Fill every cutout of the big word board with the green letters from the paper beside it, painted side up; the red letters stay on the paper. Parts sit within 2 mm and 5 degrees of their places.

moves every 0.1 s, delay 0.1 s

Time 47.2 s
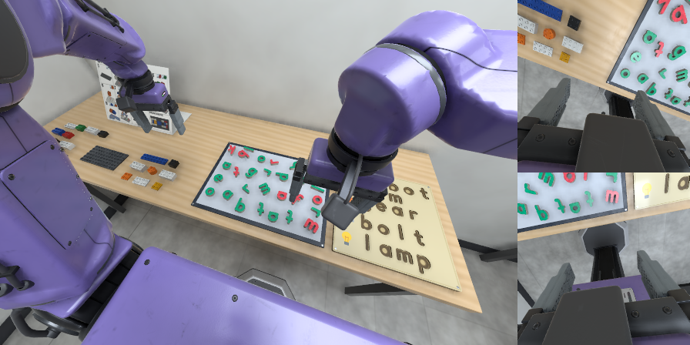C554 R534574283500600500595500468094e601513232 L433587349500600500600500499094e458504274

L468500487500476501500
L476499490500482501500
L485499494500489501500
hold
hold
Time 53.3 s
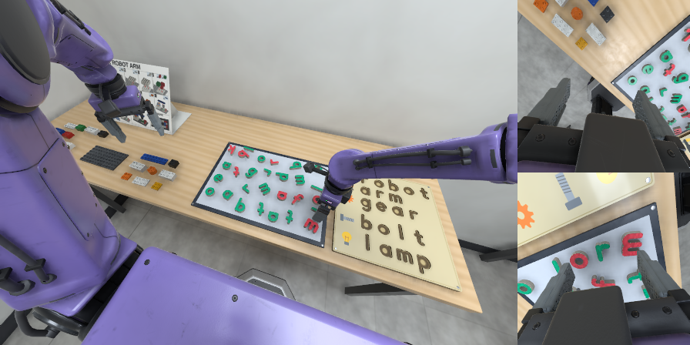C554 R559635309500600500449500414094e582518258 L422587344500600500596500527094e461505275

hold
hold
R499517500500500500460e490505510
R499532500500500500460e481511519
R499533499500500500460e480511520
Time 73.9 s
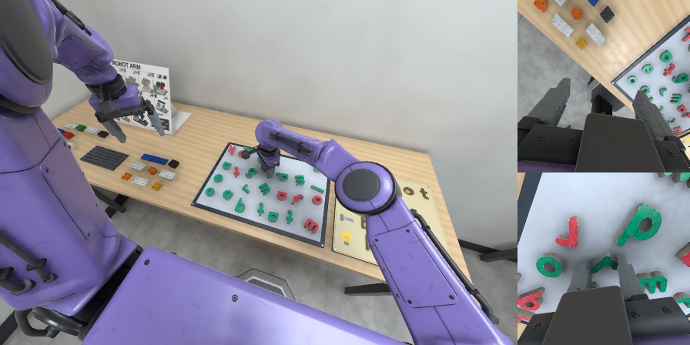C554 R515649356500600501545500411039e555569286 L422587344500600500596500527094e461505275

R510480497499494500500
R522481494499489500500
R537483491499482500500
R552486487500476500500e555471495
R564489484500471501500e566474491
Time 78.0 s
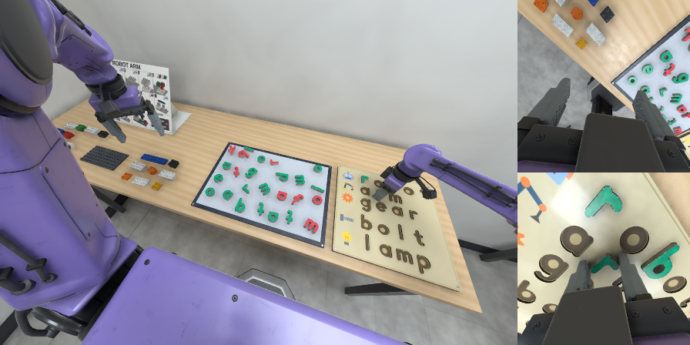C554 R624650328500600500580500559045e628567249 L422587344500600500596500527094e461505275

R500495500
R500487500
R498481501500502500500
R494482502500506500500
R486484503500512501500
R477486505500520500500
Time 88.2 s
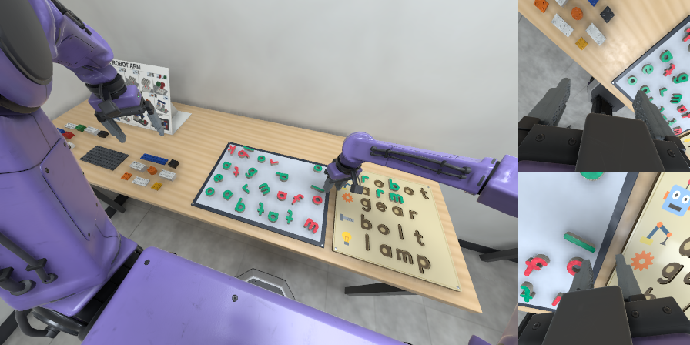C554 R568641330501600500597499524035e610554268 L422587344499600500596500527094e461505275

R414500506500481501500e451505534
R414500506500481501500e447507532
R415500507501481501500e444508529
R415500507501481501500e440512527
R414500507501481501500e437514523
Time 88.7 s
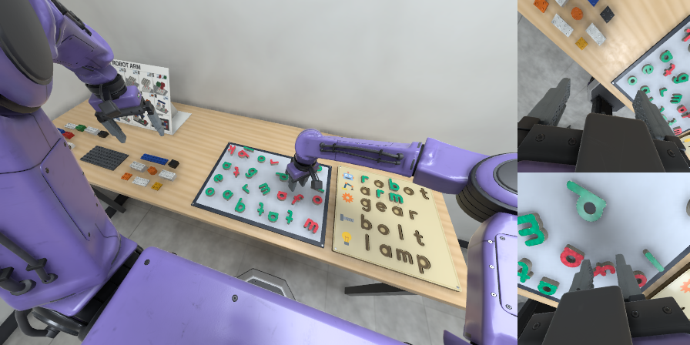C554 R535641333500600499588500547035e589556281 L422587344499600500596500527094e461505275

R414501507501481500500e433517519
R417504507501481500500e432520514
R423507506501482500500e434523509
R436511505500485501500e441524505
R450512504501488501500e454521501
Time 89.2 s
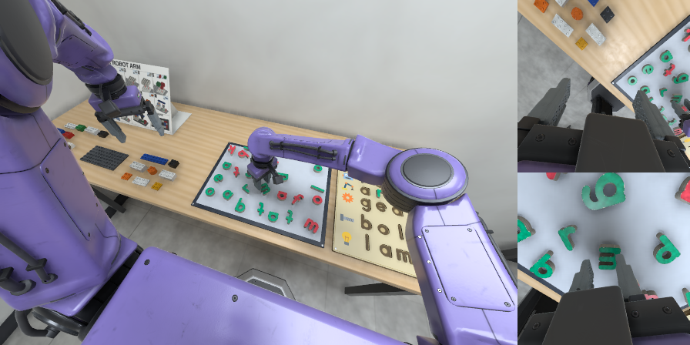C554 R504642336501600500574500568035e564564287 L422587344499600500596500527094e461505275

R468512503501492501500e470516499
R483508502e483511500
R493504502
hold
hold
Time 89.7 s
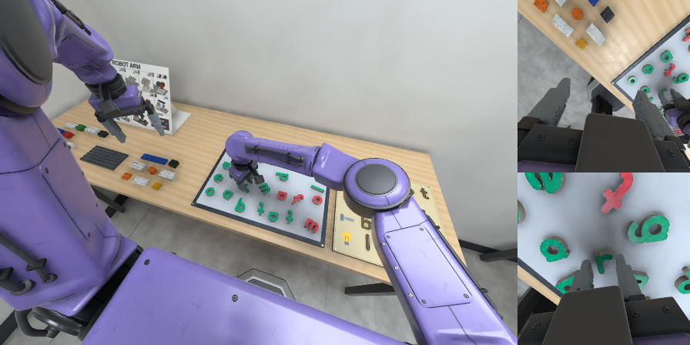C554 R493645337500600500567500574035e556568286 L422587344500600500596500527094e461505275

R500500500500500500500
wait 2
R501507501500499500500
R501513501
R501515501
R500511500500499500500
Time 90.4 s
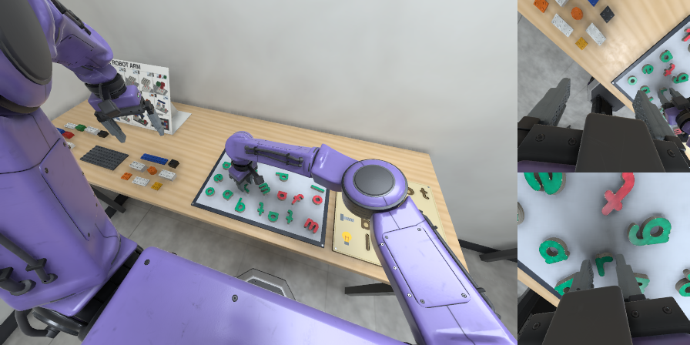C554 R493647338500600500567500574035e555570287 L422587344500600500596500527094e461505275

R500506500
R500503500500499500488
hold
R500500500500500500500
hold
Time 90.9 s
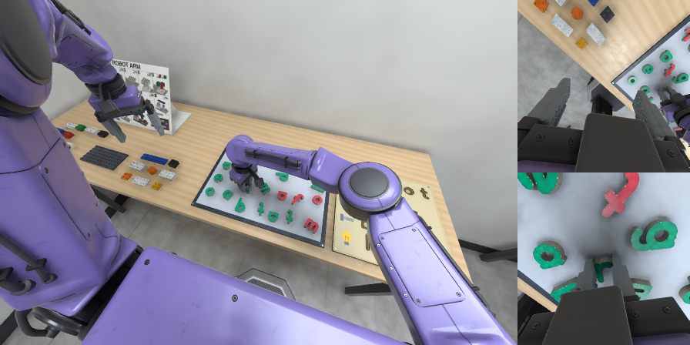C554 R493650338500600500566500575026e555571287 L422587344500600500596500527094e461505275

R500499500
R500492500
R502485500
R508480498500502500500
R518480496500505500500
R535482494500508500500e539479500
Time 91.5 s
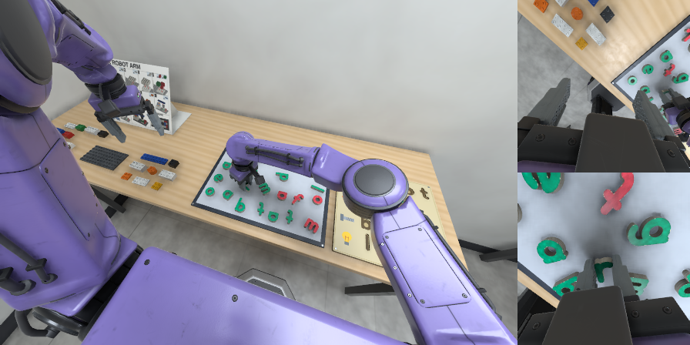C554 R495645337500600500567500574026e558567287 L422587344500600500596500527094e461505275

R552484491500512500500e553476498
R568488488500515500500e566475493
R580492486500517500500e573476487
R587496484499519500500e575478480
R590498483499520500500e573481475
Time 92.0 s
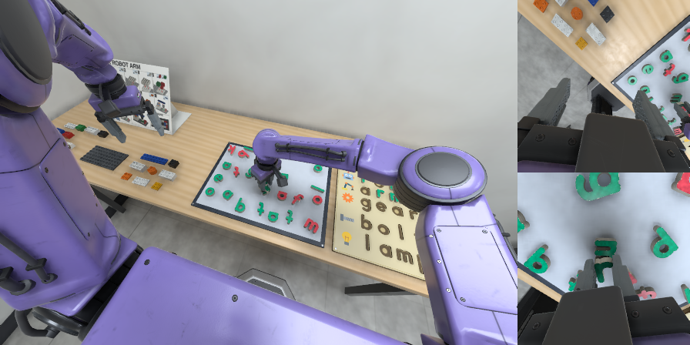C554 R519640333500600501580499560026e581558283 L422587344500600500596500527094e461505275

R591499483499520500500e570483469
R592500483499520500500e567486464
R592500482499520500500e563490460
R592501482499520500500e559494457
R592500482499520499500e555497454
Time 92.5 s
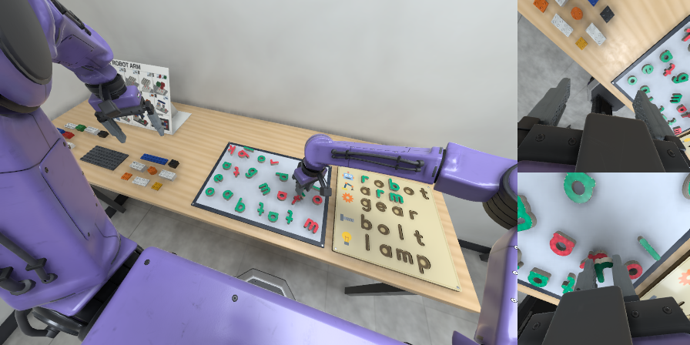C554 R553640326499600501593500537026e607552270 L422587344500600500596500527094e461505275

R592501483499520499500e550500452
R592501483499520499500e546504450
R592501483499520500500
R592501483499520500500
R592501483499520500500e531508450
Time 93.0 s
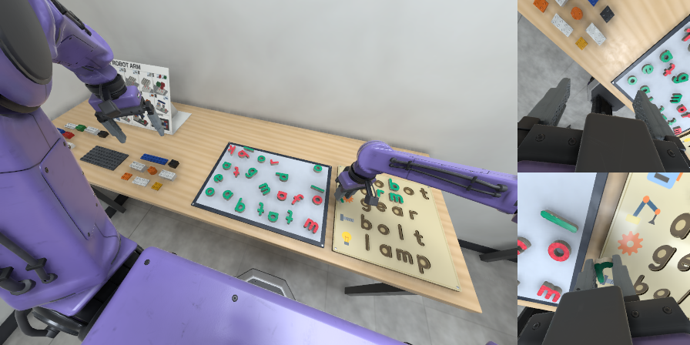C554 R588640320499600501599501512026e624553251 L422587344500600500596500527094e461505275

R592501483499520499500e526510454
R592501483499520499500e522512457
R592501483499520499500e517511462
R592502483499520499500e514513466
R587504484500518500500
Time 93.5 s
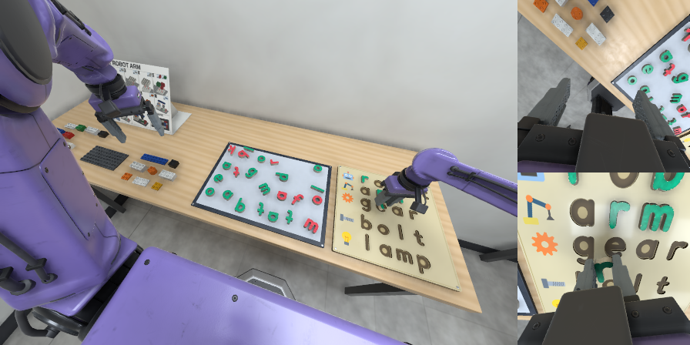C554 R622640313499600500599501486026e632558234 L422587344500600500596500527094e461505275

R579507485500517499500
R564509487500514499500
R547511490499511499500
R529514494
R515516497
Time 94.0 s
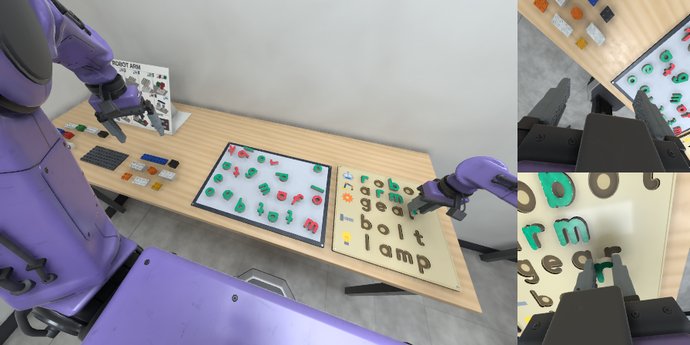C554 R645644308499600500595501468026e634561230 L422587344500600500596500527094e461505275

R506514499
hold
hold
hold
hold
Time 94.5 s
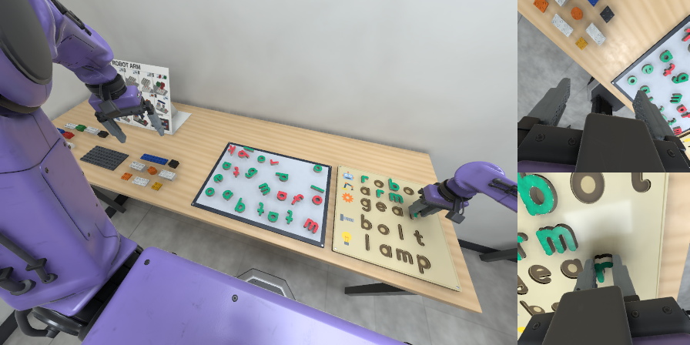C554 R647647308500600500595500468026e634562231 L422587344500600500596500527094e461505275

R500502501501500500492
R501505501
R501508501
R501509501500500500504
R500507500
hold
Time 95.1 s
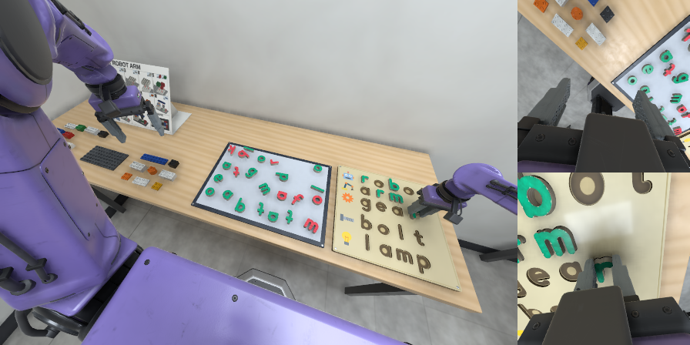C554 R647649308500600500595500468026e634563232 L422587344500600500596500527094e461505275

hold
hold
R500501500
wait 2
R500501500500500500515
R500501500500500500506
hold
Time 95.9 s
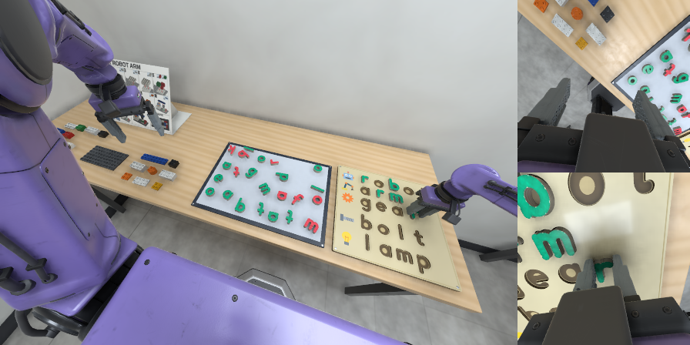C554 R647650308500600500595500468036e634563232 L422587344500600500596500527094e461505275

hold
R500495500
R500487500
R496481500
R488480500
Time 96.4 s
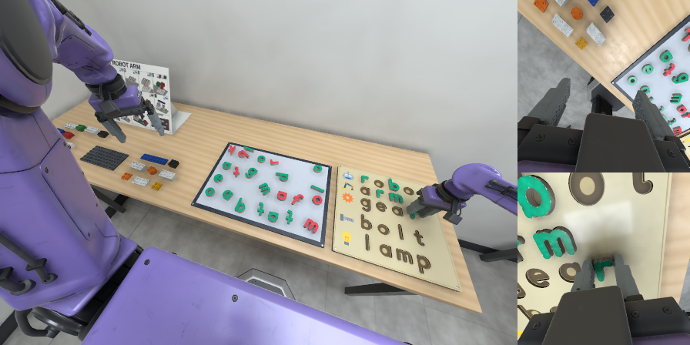C554 R647647308500600500595500468032e634562231 L422587344500600500596500527094e461505275

R475481501e500493495
R459483502e500494495
R443486502
R430490502
R421494502500501500512
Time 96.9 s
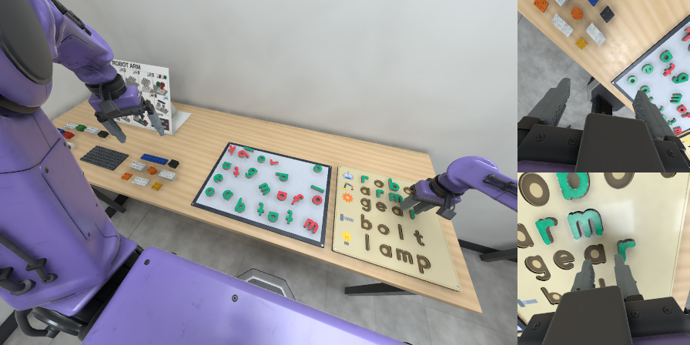C554 R632641309500600500595500468032e634559230 L422587344500600500596500527094e461505275

R416497502e491485520
R415499503e488485526
R414500502e485485531
R414500502e481484536
R413500502e476484541
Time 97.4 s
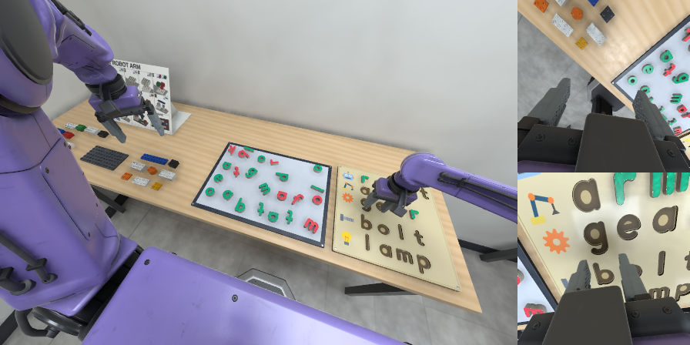C554 R597640311501600500594499467044e629553239 L422587344499600500596500527094e461505275

R413500502500501501500e472484544
R413500502e467485546
R413500502e462487547
R413500503e456489548
R413500502500501501500e451491547
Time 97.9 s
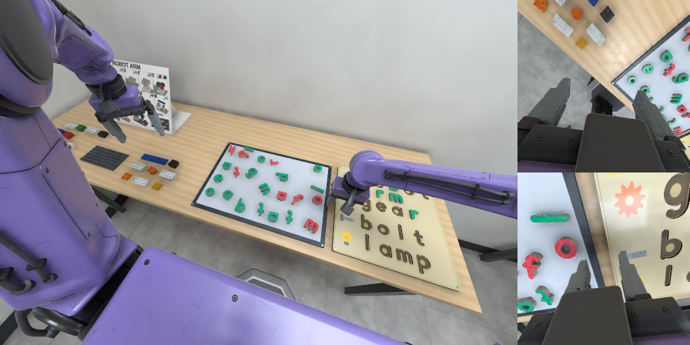C554 R567640312501600500594499466044e617547257 L422587344499600500596500527094e461505275

R413500503e447493545
R413500503e443495542
R412500503e439498539
R412500502e436500535
R412501502500501501500e434504531
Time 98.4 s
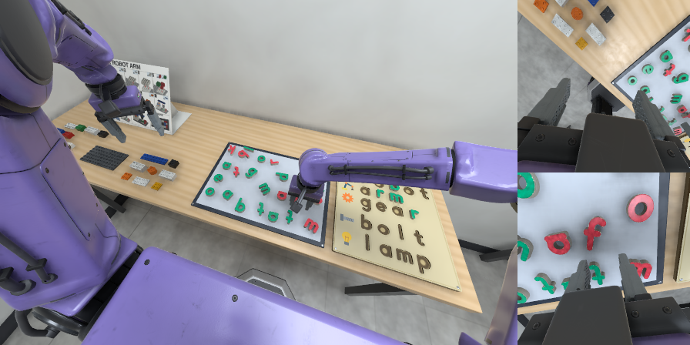C554 R535640314501600500594499465044e595544273 L422587344499600500596500527094e461505275

R412501502e432507527
R412502503e430510522
R415504503e431515518
R421507502e435518513
R433510502e444520509
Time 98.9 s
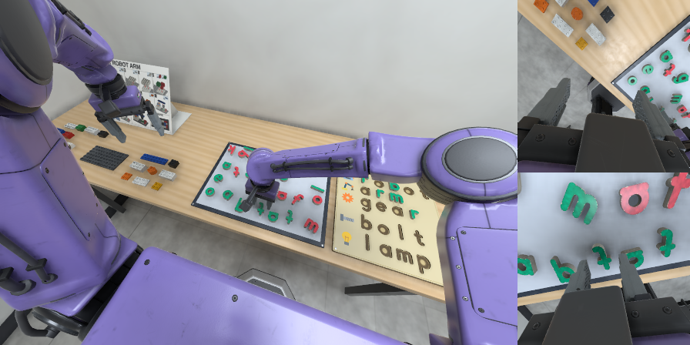C554 R503642315501600500593499464044e569548283 L422587344499600500596500527094e461505275

R448512501
R465511501
R480508501
R491504501
hold
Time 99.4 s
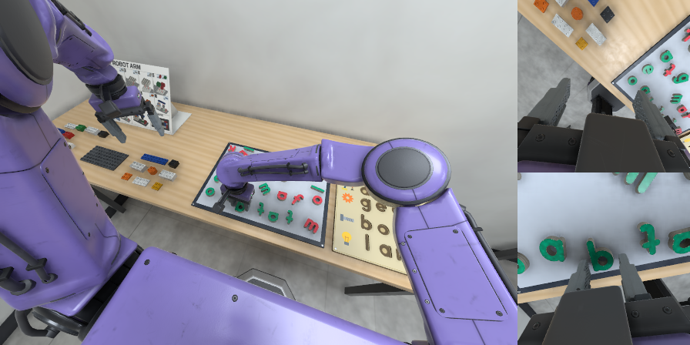C554 R489645316501600500593499464044e557554284 L422587344500600500596500527094e461505275

hold
hold
R500507500
R500514501
R500516501500501500500e499513503
R500512501e502513503
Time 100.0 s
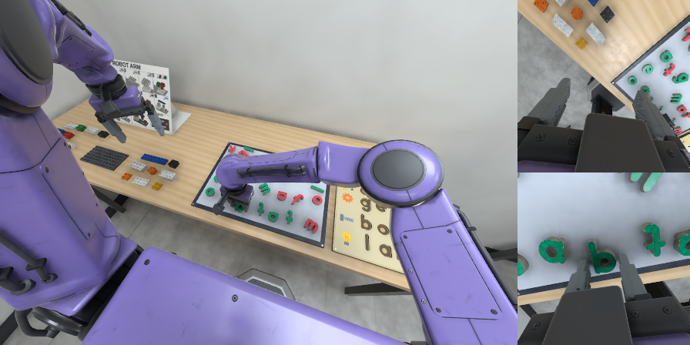C554 R489649316500600500593500464044e556556285 L422587344500600500596500527094e461505275

R500506500
R500502500500500500487
hold
hold
hold
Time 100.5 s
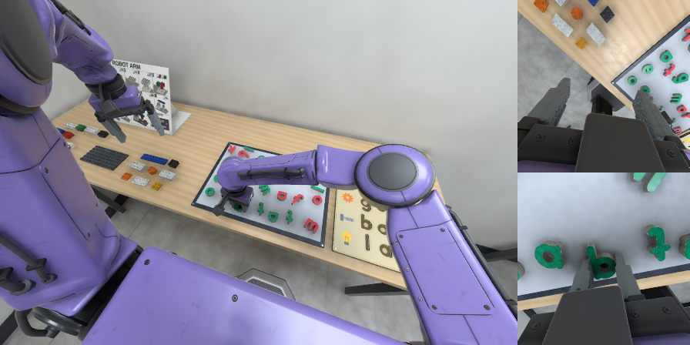C554 R489650316500600500593500464034e557558285 L422587344500600500596500527094e461505275

R500499500
R500493500
R501485499
R508481498
R518480497
R534482495e535481496
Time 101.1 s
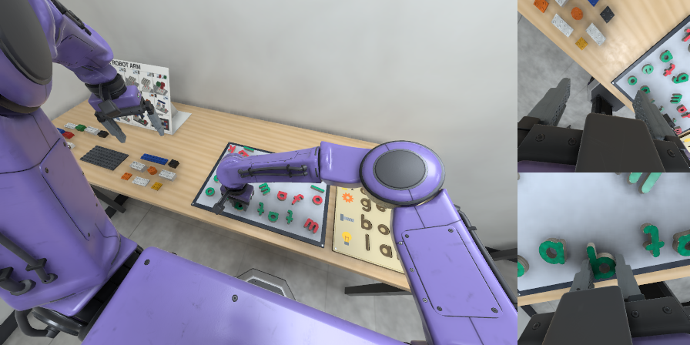C554 R490645316500600500593500464034e559554284 L422587344500600500596500527094e461505275

R551483493e549480494
R568488490500499500500e562481490
R580492489e570482484
R586496487499499500500e574485478
R589498486499499500500e574488472
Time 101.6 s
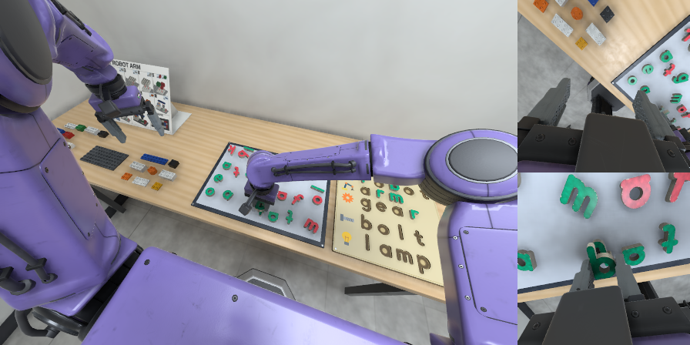C554 R514641312500600501593501464034e582547280 L422587344500600500596500527094e461505275

R590499486e573492466
R591500486499499499500e571496460
R591500486499499499500e569500454
R591501486e565504449
R591501486499499499500e562508444
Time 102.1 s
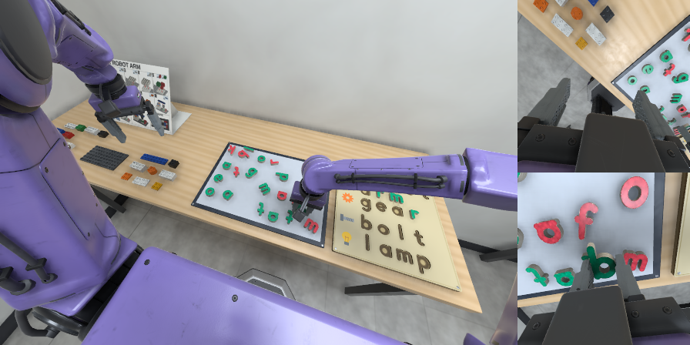C554 R549640307499600501594501466034e609545264 L422587344500600500596500527094e461505275

R591501486499499499500e557511440
R591501486e551515437
R590502486500499499500e544518436
R585505486e536520439
R577507487500499499500e528521446
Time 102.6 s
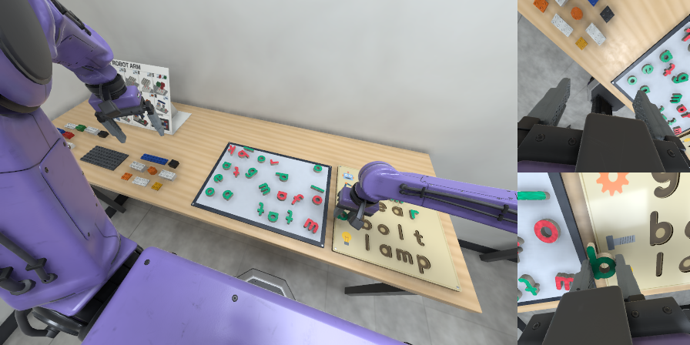C554 R582641302499600501594501467034e628551240 L422587344500600500596500527094e461505275

R562509490e519519459
R547511493499499499500
R529514496
R516517498
R506514499
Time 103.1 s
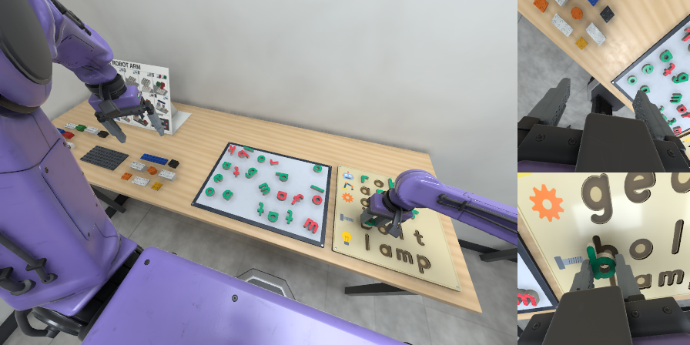C554 R600645299500600500595500468034e633556230 L422587344500600500596500527094e461505275

hold
hold
hold
hold
R500502500500500500492
R500505500
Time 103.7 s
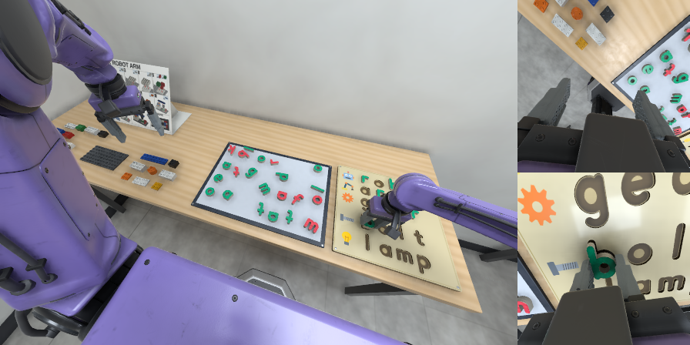C554 R600647299500600500595500468034e634557230 L422587344500600500596500527094e461505275

R500508500
R500510500
hold
hold
hold
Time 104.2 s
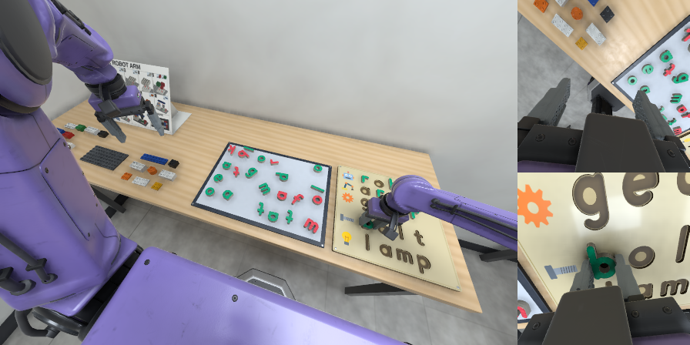C554 R600650299500600500595500468034e633558231 L422587344500600500596500527094e461505275

hold
R500501499500500500514
R500501499500500500506
hold
R500500500
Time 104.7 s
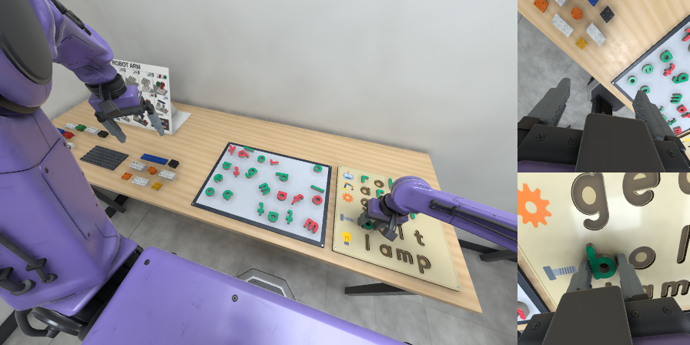C554 R600650298500600500595500468040e633558231 L422587344500600500596500527094e461505275

R500495500
R500487500
R498481504
R495479510
R488481523e492490520
R481483537
